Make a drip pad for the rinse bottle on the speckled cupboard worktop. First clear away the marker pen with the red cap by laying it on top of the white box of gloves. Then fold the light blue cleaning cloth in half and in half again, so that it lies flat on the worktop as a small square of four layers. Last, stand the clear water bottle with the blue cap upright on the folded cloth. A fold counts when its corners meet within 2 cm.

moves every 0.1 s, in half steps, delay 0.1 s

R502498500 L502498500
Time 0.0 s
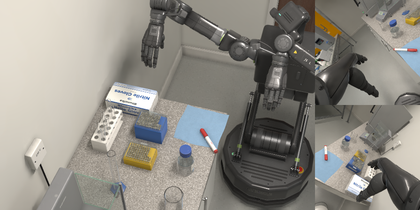C550 R487834601501600500468500405096t515488623i521606624m504606625r487607622l472604602e512839677 L596853556500600501533499594096t515512623i521394624m504394625r487393622l472396602e666828538

Rm500498500
Ri498500500m500481499r500489501l500498501
Ri496500500m500456485r500458494l502476507
Ri495500500m502445462r502437467l506446496
Rm502460457r503450448l507439468
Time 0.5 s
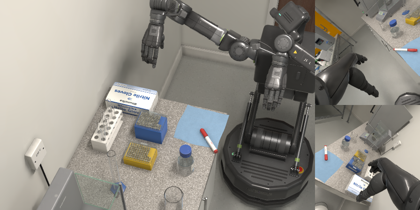C550 R487834601501600500468501405091t515488623i519605624m504583622r487589622l472597606e512839677 L596853556500600501533499594096t515512623i521394624m504394625r487393622l472396602e666828538

Ri498500500m502483470l505462455
Rm501496487l501489465
Rm500499494l500500486
Rm500500495r500500498l500502495
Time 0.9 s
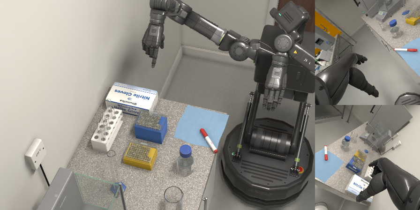C550 R487834601501600500468500405071t515488623i515605624m506543578r490539571l479538564e512839677 L596853556500600501533499594096t515512623i521394624m504394625r487393622l472396602e666828538

Rr500501496l500501497 Lm500502500
Rr500501496 Li498500500m500519499r500511501l500502501
Rr500500498 Li496500500m500544485r500542494l502524507
Rr500500499 Li495500500m502555462r502563467l506554496
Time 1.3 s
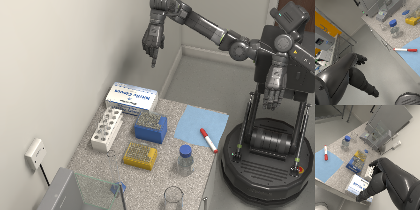C550 R487834601501600500468501405072t515488623i515605624m506544574r490540567l478539560e512839677 L596853556500600501533499594096t515512623i521394624m504400625r487396622l472396603e666828538

Lm502540457r503550448l507561468
Li498500500m502517470l505538455
Ll501511465
Lm500501494l500500486
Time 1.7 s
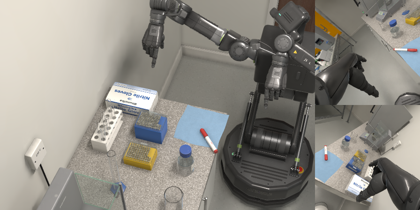C550 R487834601501600500468501405072t515488623i515605624m506544574r490540566l478539560e512839677 L596853556500600501533499594071t515512623i516395624m506456580r490460572l479463570e666828538

Lm500500495r500500498l501500496
R515510489498506500500t500506501i500495501 Lr500499496l501499497
R532532467498514498500t500511501i500489501 Ll500499497
R546552450498520496500t500512501i500488501 Lr500500498l500499498
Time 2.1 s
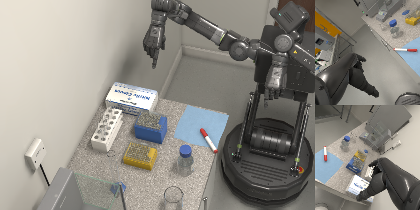C550 R488835600501600500466500406069t515489623i515604624m506544574r490540566l478539560e512839677 L596853556500600501533499594072t515512623i515394624m506456575r490460569l479462562e666828538

R554564442496524494500t500513500i500487500 Lr500500499
R558564439494526494500t500512500i500487500
R560564439494526494500t500513500i500487500
R560566439496526494500t500513500i500487500
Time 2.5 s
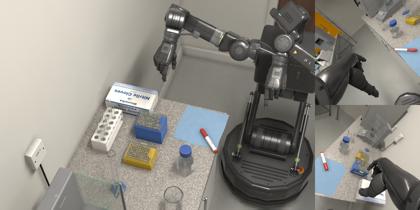C550 R499849587504600496449499414041t515507624i515584625m506544574r490540566l478539560e509844676 L596853556500600501533499594072t515512623i515394624m506456574r490460566l479461560e666828538

R559566437496526494500t500511500i500495500
R561566435494528494500t500502500i500495500
R559564437494528494500t500501500
R558564439494528494500t500499500i500499500
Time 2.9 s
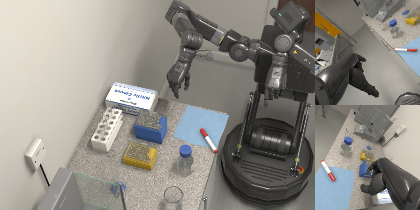C550 R512864573507599492433498426027t515518624i516575625m506544574r490540566l478539560e510837673 L596853556500600501533499594072t515512623i515394624m506456574r490460566l479461560e666828538

R558564439494528494500t500510499i500491499m500500499r500500498l501500498
R557564437494526494500t500502500i500499500m500500501r499500500l501500500
R559564437494526494500t500508499i500493499m500500499r500500499l500500499
R562564439494526494500t500498500i500504500m500500501r500500501l500500501
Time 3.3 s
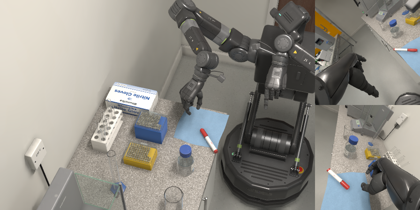C550 R522877562508599488421499438019t515523624i516570625m506543574r490540565l479539559e515822659 L596853556500600501533499594072t515512623i515394624m506456574r490460566l479461560e666828538

R562562439494526496500e521466380
R554554448494524496500e506498391
R545542460494518496500e497514414
R528522478496512496500e496514448 L502498504
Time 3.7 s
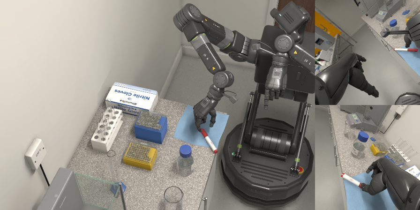C550 R535892548508598482410500455022t515521624i516573625m506543574r490540566l479539560e519814635 L597853556500600501533499594072t515512623i515394624m506456574r490460566l479461560e666828538

R513506491
hold
hold
R502498502
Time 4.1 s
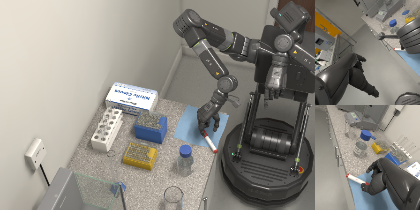C550 R538893546509598480409500459022t515521624i516574625m506543574r490540566l479539560e519816628 L596853556500600501533499594072t515512623i515394624m506456574r490460566l479461560e666828538

hold
R502504500
R500530498e481530485
R498554496500498500500e474544474
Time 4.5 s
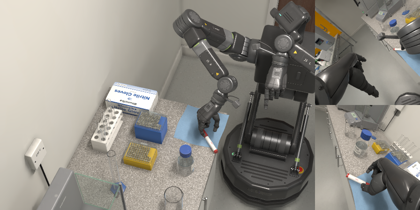C550 R538895546509598480409500459022t515521624i516574625m506543574r490540566l479539560e519816628 L597853556500600501533499594072t515512623i515394624m506456574r490460566l479461560e666828538

R498558496500498500500e482536471
R500544496e492522475
R502532500e491522483
R502520500e489520491
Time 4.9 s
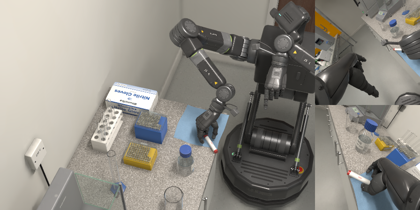C550 R537905545509598481409500458022t515521624i516574625m506543575r490540566l479539560e515823622 L596853556500600501533499594072t515512623i515394624m506456574r490460566l479461560e666828538

R502508502e494514496
hold
hold
R502496500
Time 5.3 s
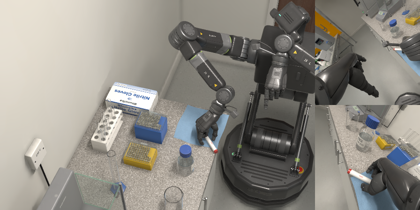C550 R537908545509598481409500458022t515521624i516574625m506543575r490540566l479539560e514826621 L596853556500600501533499594072t515512623i515394624m506456574r490460566l479461560e666828538

Rt500503500i499499500
Rt500505500i499497500
hold
R502498502t500504500i500496500
Rt500503500i500496500
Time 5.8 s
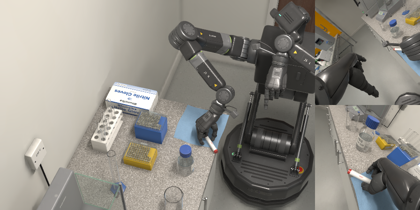C550 R537908545509598481409500458017t515525624i515572625m506543574r490540566l479539560e514826621 L596853556500600501533499594072t515512623i515394624m506456574r490460566l479461560e666828538

Rt500503500
Rt500503500i500496500
Rt500503500
Rt500503500i500496500
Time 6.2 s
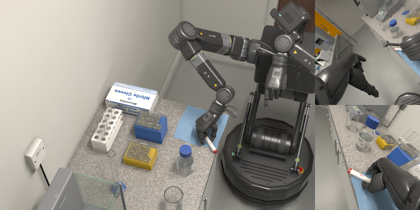C550 R537908545509598481409500458012t515528624i515568625m506543574r490540566l479539560e514826621 L596853556500600501533499594072t515512623i515394624m506456574r490460566l479461560e666828538

Rt500503500i500496500
Rt499503500i500496500
Rt499503500i500496500
Rt499503500i500496500
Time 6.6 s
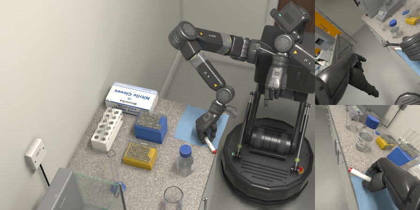C550 R537908545509598481409500458006t515532624i515563625m506543574r490540566l479539560e514826621 L596853556500600501533499594072t515512623i515394624m506456574r490460566l479461560e666828538

Rt500499500i500499500
Rt501506498i501494498m500500499r500500499l500500499
Rt502513496i502488496m500500497r500500497l501500497
Rt502517494i503485494
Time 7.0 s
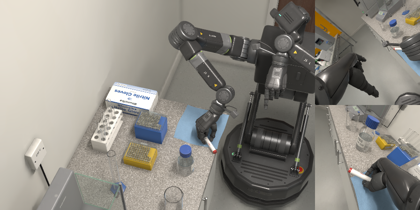C550 R537908545509598481409500458005t515533624i515561625m506543574r490540566l479539560e514826621 L596853556500600501533499594072t515512623i515394624m506456574r490460566l479461560e666828538

Rm500500497r500500497l501501497
Ri502485495m500500497r500500497l501500497
Rm500500497r500500497l501500498
Rm500500497r500500497l500500498
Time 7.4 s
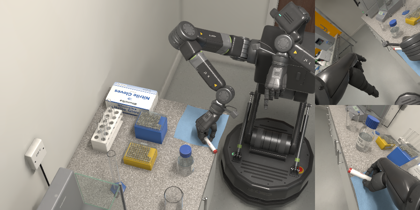C550 R537908545509598481409500458002t515535624i516561625m506544570r490540562l479539556e514826621 L596853556500600501533499594072t515512623i515394624m506456574r490460566l479461560e666828538

Rm500500497r500500497l500500498
hold
R504496502m500500497r500501498l500501498
R504494502
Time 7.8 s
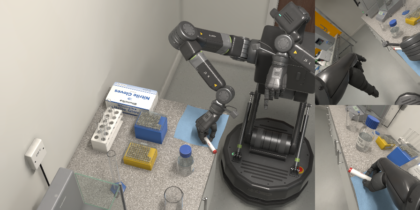C550 R537908545509598481409500458002t515535623i515561625m506544567r490540559l479539553e514826621 L596853556500600501533499594072t515512623i515394624m506456574r490460566l479461560e666828538

Rm500500497
Rm500501498r499501499l500501499
hold
hold
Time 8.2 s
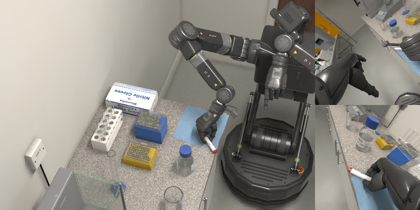C550 R537908545509598481409500458003t515535623i515561625m506544563r490541557l478541551e514825621 L596853556500600501533499594072t515512623i515394624m506456574r490460566l479461560e666828538

R496478506r500501499l500501499
R485446513500498500500
R476418522
R468404527500498500500
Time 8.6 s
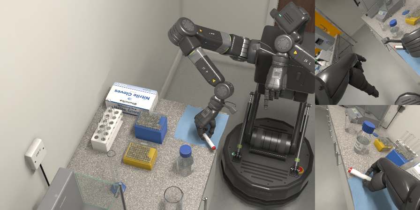C550 R535903546509598481410500457003t515535623i515561625m506545563r490542556l478542551e513824626 L596853556500600501533499594072t515512623i515394624m506456574r490460566l479461560e666828538

R460404531500496502500
R449414536500494502500
R433434545500494500500
R420458558500492500500
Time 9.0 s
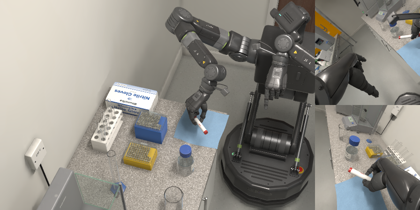C550 R525882553510598481411500454003t515535623i515561625m506545563r490542556l478542551e511825644 L597853556500600501533499594072t515512623i515394624m506456574r490460566l479461560e666828538

R413480565500490500500e463618587
R413494563502490502500e467634569
R410498561502490502500
R412498559500490502500
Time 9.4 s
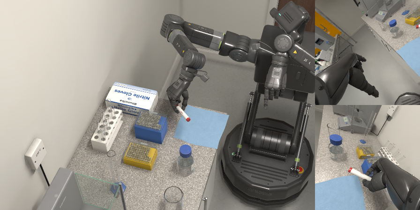C550 R506879566512598481415500448003t515535623i515561625m506545563r490542556l478542551e503848662 L596853556500600501533499594072t515512623i515394624m506456574r490460566l479461560e666828538

R412498559500490502500
R410502561502490502500
R411502563502492502500
R409500565502492502500
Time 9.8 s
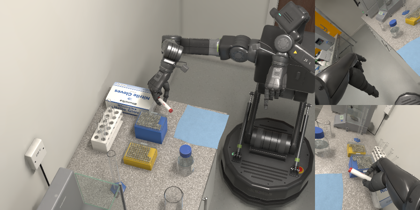C550 R487879579513597482419500441003t515535623i515561625m506545563r490542556l478542551e502878665 L596853556500600501533499594072t515512623i515394624m506456574r490460566l479461560e666828538

R407498567502492502500
R409496565500492502500e506520506
R414504561500492502500
R424512554502494504500
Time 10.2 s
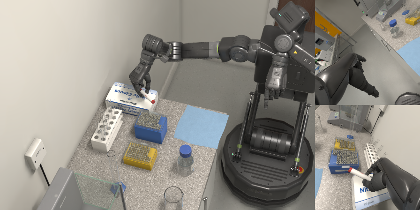C550 R467879592515597483423500436003t515535623i515561625m506545563r490542556l478542551e504888664 L596853556500600501533499594072t515512623i515394624m506456574r490460566l479461560e666828538

R443520538502496502500
R464526525
R479530514
R487530511
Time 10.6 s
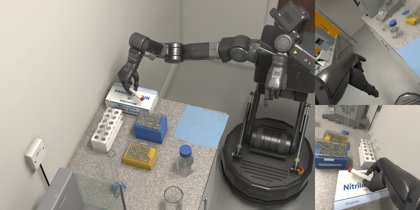C550 R457884599515598484425501433003t515535623i515561625m506545563r490542556l478542551e505891665 L596853556500600501533499594072t515512623i515394624m506456574r490460566l479461560e666828538

R491528509
R492524507500500502500
R494514504
hold
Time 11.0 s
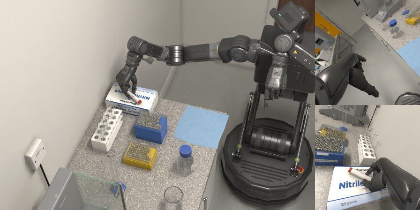C550 R454891601514598484425500434003t515535623i515561625m506545563r490542556l478542551e507896665 L596853556500600501533499594072t515512623i515394624m506456574r490460566l479461560e666828538

hold
R504496502t501513496r500501500
R504498502t500506498i501492498
Rt500500499i500501500r500499500
Rt500499500r500499500
R502498500t500499500i500502500
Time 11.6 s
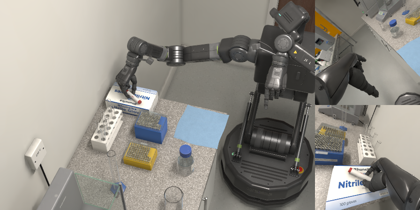C550 R454892601514598484425500434004t515534624i515561625m506545563r490543556l478542550e507896665 L597853556500600501533499594072t515512623i515394624m506456574r490460566l479461560e666828538

Rt500498500i500502500
Rt501497500i500503500
Rt500490501i499508500m500499504r500498502l500500503
Rt500488501i500510500r500499506l500499503
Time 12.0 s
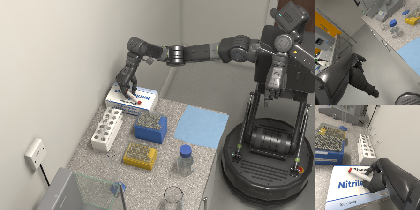C550 R454892601514598484425500434008t515531623i515565625m506545563r490542556l478542550e507896665 L596853556500600501533499594072t515512623i515394624m506456574r490460566l479461560e666828538

Ri500508500m500498505r500499505l501498506
Rm500500506l500499503
Rt500498500m500500506r500500502l501498504
R502496502m500501505r500500502l501499503
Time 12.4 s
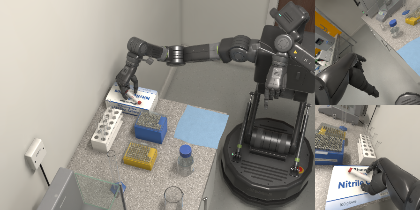C550 R454892601514598484425500434023t515520624i515574625m506543569r490540562l478540556e507896665 L596853556500600501533499594072t515512623i515394624m506456574r490460566l479461560e666828538

R504486502r500500502e500492500 L504488502e498490504
R504470502r500500502l500500502e502480498 L504472504e499476510
R504454502498500502500r500500502e502464496 L504456506498500502500e501464512
R502446502r500500502e502456498 L504448506e499458514
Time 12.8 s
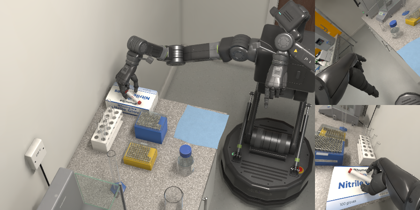C550 R454889601514598484425500434025t515519624i515575625m506544574r490540564l479539559e507894665 L597850556500600501533499594072t515512623i515394624m506456574r490460566l479461560e667826538

R502442502e500450498 L504444502e499458514
R502450502e500452500 L502452500e497462512
R502456500e502456500 L502458500e497464510
R502458498e502456500 L502458498e499462510
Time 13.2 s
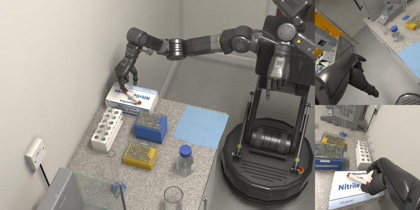C550 R454879601514598483425499434025t515519624i515575625m506544574r490540566l479539560e507884665 L597840557499600500533500594072t515512623i515394624m506456574r490460566l479461560e667817541

R502456498e502456500 L502456498e499462510
R502458500e502458500 L502460498e499464508
R502456500e502456500 L502458500500500500500e497464508
R502456500e502456500 L502458498e497464508
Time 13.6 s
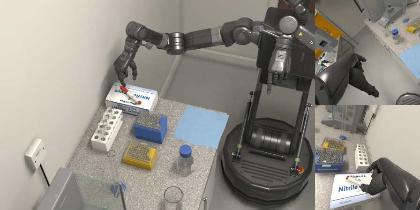C550 R454870601514598483425499434025t515519624i515575625m506544574r490540566l479539560e508875665 L597832557500600500533500594072t515512623i515394624m506456574r490460566l479461560e668809543

R502460498e502460498 L502462498e498466506
R502472498e506468496 L502474498e500472504
R502486498502500500500e504482496 L502488498502500500500e498482502
Le498494500
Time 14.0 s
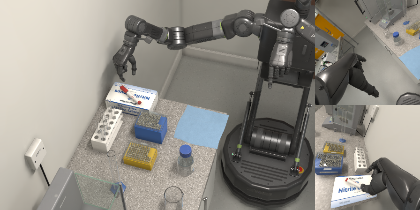C550 R454862601514598483425499434025t515519624i515575625m506544574r490540566l479539560e508867664 L596823556500600500533500594072t515512623i515394624m506456574r490460566l479461560e668802544

hold
hold
L504496500
R504496500 L502498500t500498500i500501500
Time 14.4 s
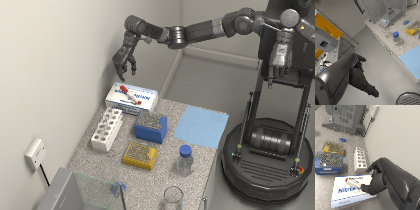C550 R454862601514598484425500434025t515519624i515575625m506544574r490540566l479539560e509866664 L596823556500600502533499594072t515512623i515394624m506456574r490460566l479461560e669802543

R518500495500496500500 L490518503t500493502i500507502e494494504
R533504487500492502500 L474544504498500500500t500488501i500512501e495486508
R547510480502488504500 L460566505t500485501i500515501e487478515
R554516474504486506500 L450578504i500512500e479476520
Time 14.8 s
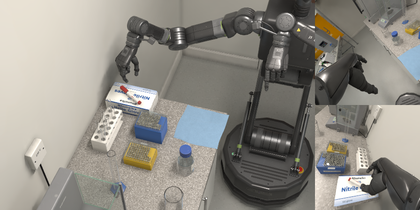C550 R458863599513598485428499431025t515519624i515575625m506544574r490540566l479539560e509868664 L592830557500600501533499594057t515503625i515405626m506456574r490460566l479461560e668801544

R558518473504484506500 L450582504500502502500t500490500i500512500e471484518
R562518473502484506500 L452584504t500489500i500512500e461506511
R562514473502484506500 L454584504t500489500i500511500
R562514471504482506500 L452588504498502502500t500491500i500505500
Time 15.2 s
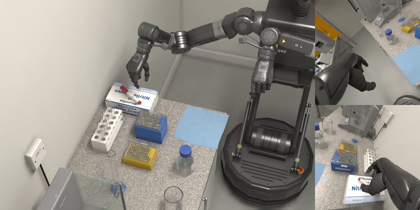C550 R468866594510599489435498424025t515519624i515575625m506544574r490540566l479539560e512873663 L583845557500600501534499594038t515490625i515419626m506456574r490460566l479461560e663798547

R562514471504482506500 L450588504t500499500i500503500
R562516473502484506500 L450584502t501490498i501514497m500500498r500500498l500500498e442558506
R564516473502484506500 L452584502t500499500i500501500m501500500r500500499l500499500e444568506
R564516473502482506500 L452586504498502502500t499499500m500500501l500500501e446582506
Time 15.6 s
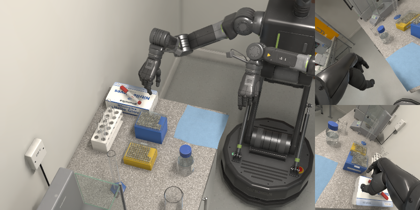C550 R483871588506600493446497416025t515519624i515575625m506544574r490540566l479539560e514878663 L570866558500600500535500594020t516480624i516432624m506457573r490460565l479461559e652809548

R562514473502482506500 L452584506i499493501m500500501r500500501l500500501e449594510
R560516473504484506500 L454586508e451600516
R556512476502486506500 L455582509e454602524
R550510478502486504500 L455578509e460598529
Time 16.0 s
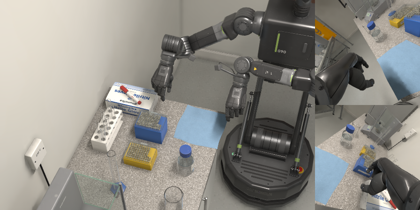C550 R495875582502600496457498410025t515519624i515575625m506544574r490540566l479539560e516880662 L560885559500600499535501594025t515481624i515425625m506457574r490460566l479461560e641828549

R543508481502488502500 L460564507498502502500e466580531
R531506486502492502500 L472546504e478558526
R519502492500496502500 L486526503e485536517
R510500497 Le493516509
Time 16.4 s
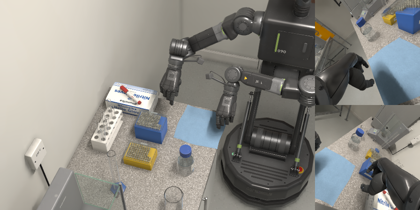C550 R502877579500600498464498407025t515519624i515575625m506544574r490540566l479539560e516881661 L552897560499600499536501593025t515481624i515425625m506457574r490460566l479461560e635845555

hold
L502496500
L502500500500500500500
L502508500
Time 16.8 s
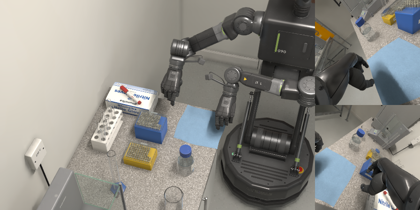C550 R503877579500600497464498407025t515519624i515575625m506544574r490540566l479539560e516881661 L552898560499600499536502593025t515481624i515425625m506457574r490460566l479461560e635847555

L502516502
L504526504e498524506
L504532504e499540510
L504534502e499536510
